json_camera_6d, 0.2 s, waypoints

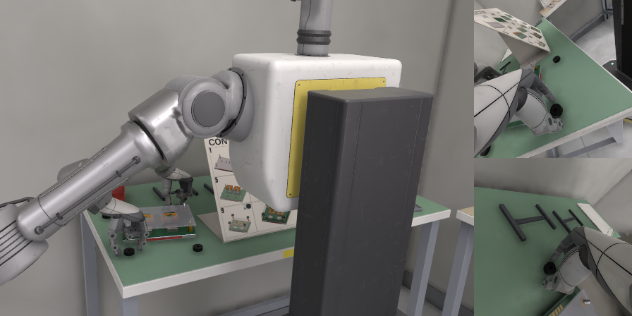R -195 149 1416, -4 95 30, 58 -22 78, 24, tips 14 23 134, 16 79 135, 7 47 80, -11 44 71. L -278 233 1135, -4 95 30, -84 13 -53, 24, tips 14 -23 134, 17 -78 135, 7 -47 80, -11 -43 71. Base. Camera 589, 4 -95 -30
{"right": {"position": [-0.195, 0.149, 1.416], "rotation": [-0.811, -0.206, 0.548, 0.584, -0.217, 0.782], "gripper": 0.024, "thumb": [0.014, 0.023, 0.134], "index": [0.016, 0.079, 0.135], "middle": [0.007, 0.047, 0.080], "ring": [-0.011, 0.044, 0.071]}, "left": {"position": [-0.278, 0.233, 1.135], "rotation": [0.541, 0.275, -0.795, -0.840, 0.129, -0.527], "gripper": 0.024, "thumb": [0.014, -0.023, 0.134], "index": [0.017, -0.078, 0.135], "middle": [0.007, -0.047, 0.080], "ring": [-0.011, -0.043, 0.071]}, "base": [0.000, 0.000, 0.000]}

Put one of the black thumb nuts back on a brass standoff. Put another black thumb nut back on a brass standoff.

{"right": {"position": [-0.195, 0.150, 1.415], "rotation": [-0.811, -0.208, 0.547, 0.583, -0.216, 0.783], "gripper": 0.021, "thumb": [0.015, 0.026, 0.134], "index": [0.016, 0.076, 0.135], "middle": [0.007, 0.046, 0.080], "ring": [-0.011, 0.044, 0.072]}, "left": {"position": [-0.278, 0.234, 1.136], "rotation": [0.541, 0.276, -0.794, -0.840, 0.128, -0.527], "gripper": 0.020, "thumb": [0.015, -0.027, 0.134], "index": [0.017, -0.076, 0.135], "middle": [0.007, -0.047, 0.080], "ring": [-0.011, -0.043, 0.071]}, "base": [0.000, 0.000, 0.000]}
